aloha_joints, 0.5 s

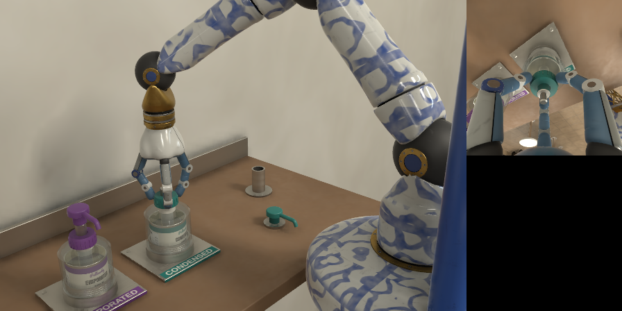R joints 1 36 34 96 -23 55 -167, 504 195 137, 0 0 -100, -88 -47 0, 46, tips 0 -31 146, 26 15 146, -27 16 146. Torso joints 579. Base. Camera -289 762 615, 67 -64 -38, -70 -72 -3
[0.015, 0.622, 0.591, 1.678, -0.405, 0.966, -2.912, 0.32, 0.000, -0.031, 0.146, 0.026, 0.015, 0.146, -0.027, 0.016, 0.146, 0.579, 0.000, 0.000, 0.000]

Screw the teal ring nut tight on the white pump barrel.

[0.016, 0.621, 0.591, 1.679, -0.404, 0.965, -2.912, 0.18, 0.000, -0.002, 0.133, -0.008, -0.005, 0.125, 0.008, -0.005, 0.125, 0.579, 0.000, 0.000, 0.000]
